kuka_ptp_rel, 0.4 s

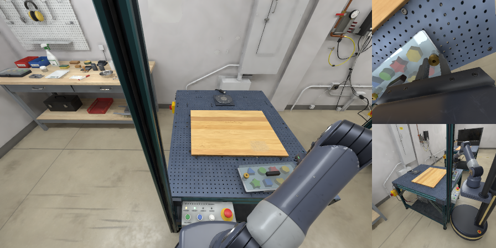R joints 52 61 61 0 58 142, 411 -452 73, 0 0 -100, -25 -97 0, 26. Torso joints 565. Base. Head 0 43. Camera 24 152 776, 73 0 -68, 0 -100 0

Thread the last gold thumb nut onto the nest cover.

PTP_REL {A1 0.00, A2 -0.12, A3 0.05, A4 0.01, A5 0.06, A6 24.03}
GRIP(0.0)
